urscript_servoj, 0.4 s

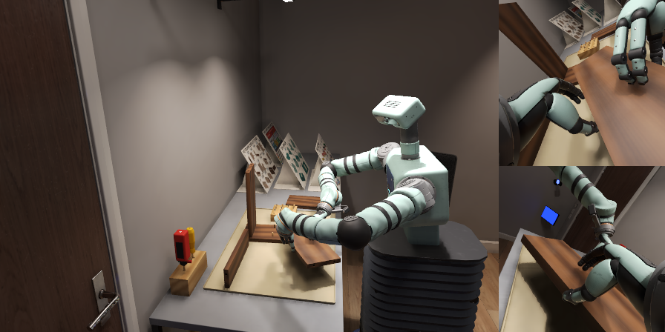R joints 70 37 -78 120 27 -44 86, 384 114 113, 4 50 -87, 57 70 43, 52, tips 13 4 104, 18 68 105, 4 68 105. L joints 71 69 -72 102 125 -49 -8, 487 161 100, -19 -17 -97, -53 85 -4, 50, tips 13 -8 105, 18 -71 105, 4 -70 105. Torso joints 229. Base. Camera 349 1390 821, 21 -93 -31, -98 -21 -4
servoj([1.2231, 0.6405, -1.3598, 2.0976, 0.4753, -0.7760, 1.5011]) # right
rq_move(91) # right
set_thumb([0.013, 0.004, 0.104]) # right
set_index([0.018, 0.068, 0.105]) # right
set_middle([0.004, 0.068, 0.105]) # right
servoj([1.2384, 1.2120, -1.2619, 1.7762, 2.1844, -0.8467, -0.1401]) # left
rq_move(96) # left
set_thumb([0.013, -0.008, 0.105]) # left
set_index([0.018, -0.071, 0.105]) # left
set_middle([0.004, -0.070, 0.105]) # left
set_torso([0.229])
set_base([0.000, 0.000, 0.0000])

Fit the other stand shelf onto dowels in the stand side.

servoj([1.4494, 0.8434, -1.4848, 2.0420, 0.6170, -0.3474, 1.2742]) # right
rq_move(143) # right
set_thumb([0.004, 0.037, 0.097]) # right
set_index([0.018, 0.068, 0.106]) # right
servoj([1.3819, 1.2734, -1.3711, 1.9335, 1.8376, -0.6874, 0.4079]) # left
rq_move(99) # left
set_thumb([0.022, -0.008, 0.104]) # left
set_index([0.022, -0.068, 0.105]) # left
